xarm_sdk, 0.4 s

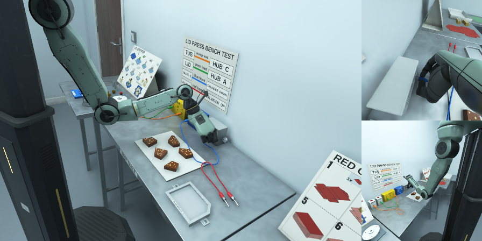R 440 -492 34, 40 -14 -91, -57 -82 -12, 1, tips 20 40 129, 25 68 133, 8 54 75, -14 52 68. Base. Camera -461 -766 641, 79 38 -49, 48 -88 8
arm.set_servo_cartesian([440.0, -491.8, 34.4, -172.2, -23.8, -37.9])
arm.set_gripper_position(10)
arm.move_thumb(20.0, 40.4, 128.9)
arm.move_index(24.8, 67.5, 132.7)
arm.move_middle(8.3, 54.2, 75.4)
arm.move_ring(-13.8, 51.8, 67.8)
base.move(0.0, 0.0, 0.0)

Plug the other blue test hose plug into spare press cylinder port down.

arm.set_servo_cartesian([433.7, -488.9, 47.2, -172.2, -23.8, -37.9])
arm.set_gripper_position(86)
arm.move_thumb(21.0, 33.0, 128.8)
arm.move_index(23.3, 78.0, 131.2)
arm.move_middle(8.3, 52.7, 81.4)
arm.move_ring(-13.8, 50.8, 72.3)
base.move(0.2, 0.0, 0.0)
